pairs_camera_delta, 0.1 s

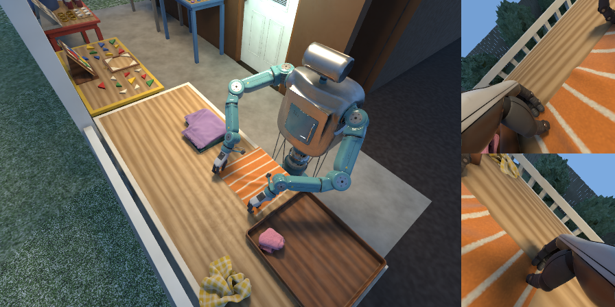R -61 102 1410, -5 64 77, -70 53 -49, 19, tips 15 30 125, 21 63 126, 4 63 125. L 127 288 1266, -6 64 76, 88 -33 34, 19, tips 15 -30 125, 21 -63 125, 4 -63 125. Base. Camera 1970, 4 -64 -77

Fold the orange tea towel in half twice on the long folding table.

R: position x=-13 y=+3 z=-1 rotation rx=+0.0 ry=-0.1 rz=+0.1 grip=-1 thumb thumb_x=+0 thumb_y=+1 thumb_z=+0 index index_x=+1 index_y=+0 index_z=+0 middle middle_x=+0 middle_y=+0 middle_z=+0 | L: position x=-17 y=+6 z=-5 rotation rx=-0.1 ry=-0.1 rz=+0.1 grip=-1 thumb thumb_x=+0 thumb_y=-1 thumb_z=-1 index index_x=+0 index_y=+0 index_z=+0 middle middle_x=+0 middle_y=+0 middle_z=+0 | base forward=+0 left=+0 turn_left=+0.0
